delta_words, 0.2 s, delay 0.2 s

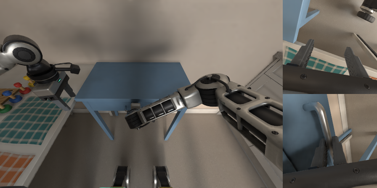R -29 510 321, 0 75 67, 0 67 -75, 12. L -300 316 246, 0 100 0, 17 0 -98, 62. Base. Head 0 48. Camera 556, 0 74 67, 100 0 0

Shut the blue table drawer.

R left 1 up 1 away 2 tipaway 0 close 3 L right 0 B500500500 E501500
